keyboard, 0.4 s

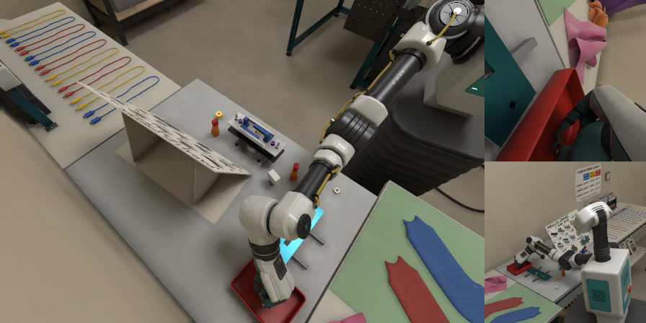R 62 612 -11, -36 84 -41, 74 -1 -67, 8, tips 15 30 124, 15 62 125, 6 44 65, -10 41 58, -21 40 53. Base. Camera 630, 2 87 50, 100 -2 0

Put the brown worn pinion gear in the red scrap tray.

> r1 s1 z7 thumb -1 -5 0 index 0 7 0 little 0 0 1
